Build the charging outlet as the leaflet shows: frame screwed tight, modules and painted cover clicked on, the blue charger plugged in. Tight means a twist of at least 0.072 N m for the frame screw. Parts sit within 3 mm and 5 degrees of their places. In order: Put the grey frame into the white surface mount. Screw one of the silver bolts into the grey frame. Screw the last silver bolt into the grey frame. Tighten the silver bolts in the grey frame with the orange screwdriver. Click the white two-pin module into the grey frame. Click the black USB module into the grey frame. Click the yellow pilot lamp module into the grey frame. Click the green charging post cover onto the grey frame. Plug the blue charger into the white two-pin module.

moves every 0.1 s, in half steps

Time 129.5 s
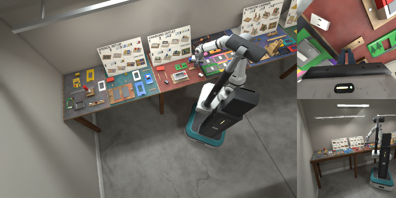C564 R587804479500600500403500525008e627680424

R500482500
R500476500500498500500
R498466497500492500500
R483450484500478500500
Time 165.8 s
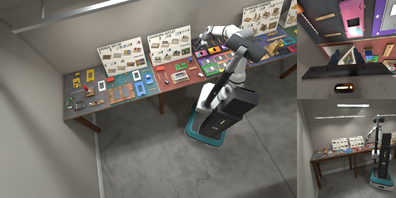C564 R594787528467593513513518402044e636686442

R559498619507476515500
R559500619506476517500
R558506617506474517500
R556516611504472518500
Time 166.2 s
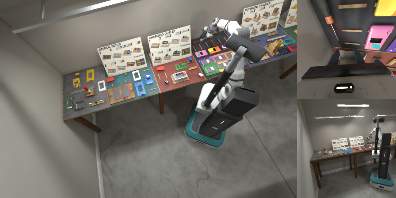C564 R606787552454588509527523407044e642698461

R549532594504478514500
R539544575504488510500
R524546546
R512542523
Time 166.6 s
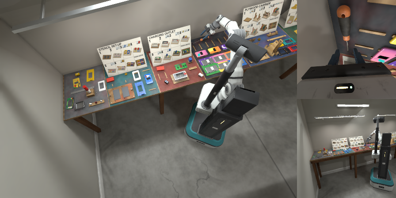C564 R614795567447585505535527410044e647714476

R504526507
R501510502
R500500500500500500500
hold
hold
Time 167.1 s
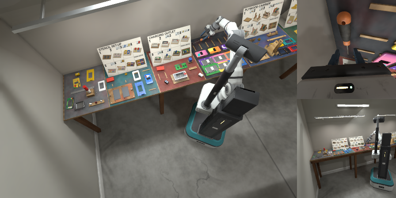C564 R615799568447585505535527410044e648716477

R500500500
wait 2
R498510504493500497500
R496522509488500496500
R495534510488500496500
R497534507
